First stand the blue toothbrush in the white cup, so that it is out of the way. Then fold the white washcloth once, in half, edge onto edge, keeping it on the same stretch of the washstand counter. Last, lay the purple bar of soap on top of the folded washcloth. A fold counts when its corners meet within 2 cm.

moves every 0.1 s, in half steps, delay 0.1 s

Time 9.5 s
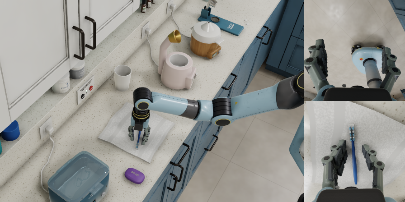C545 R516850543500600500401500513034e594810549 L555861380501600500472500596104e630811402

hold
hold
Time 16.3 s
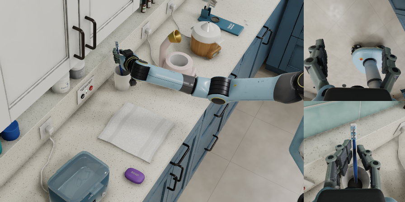C545 R490815627459534585589494545012e593801566 L555862380501600500472500596104e630811402

R505536494500500500528
R502516497
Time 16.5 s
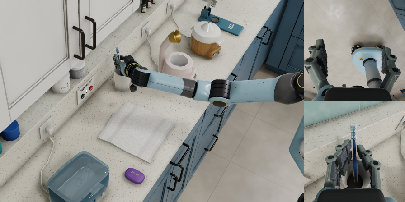C545 R491820625459534585589494546012e593802565 L554862380501600500472500596104e630811402

hold
R501498498
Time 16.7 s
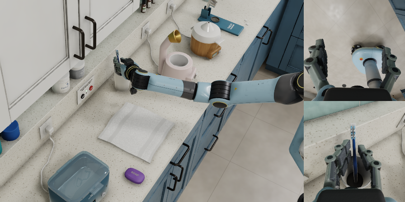C545 R491821625459534585589494546028e593802565 L555862380501600500472500596104e630811402

hold
hold
